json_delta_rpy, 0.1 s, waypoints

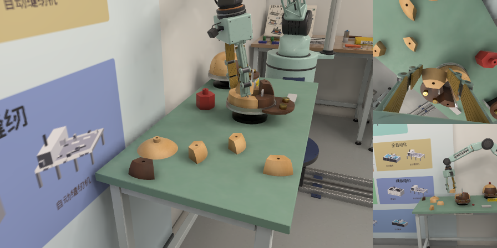R 881 -347 169, -6 15 -99, -92 -39 0, 81. Base. Camera 1923 -397 512, -90 -12 -43, -12 99 -2

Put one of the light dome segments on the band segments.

{"arm": {"position": {"x": -30.4, "y": -1.1, "z": 30.0}, "rotation": {"roll": -0.4, "pitch": 0.3, "yaw": -12.5}, "grip": 0.41}, "base": {"forward": 0.2, "left": 0.6, "turn_left": 0.0}}
